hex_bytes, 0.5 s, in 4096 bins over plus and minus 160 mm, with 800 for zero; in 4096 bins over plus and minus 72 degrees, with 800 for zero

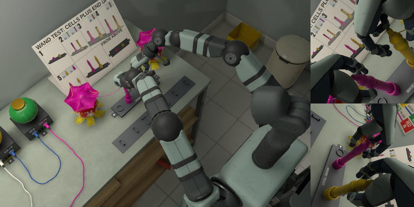R -95 1060 753, 0 100 0, -96 0 -29, 30, tips 13 18 104, 20 61 105, 5 61 105, -8 34 55. L -156 1059 687, 0 100 0, 68 -1 -74, 31, tips 12 -18 104, 20 -62 106, 5 -62 105, -8 -33 55. Base. Camera 2010, -3 87 50, 100 3 0

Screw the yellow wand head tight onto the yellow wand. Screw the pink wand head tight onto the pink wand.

8047EF81080080071DDAD8028528008007958017FF7A68018008008007F8804808803809717BF08047EE80380089E8037F988F805801803812800800800
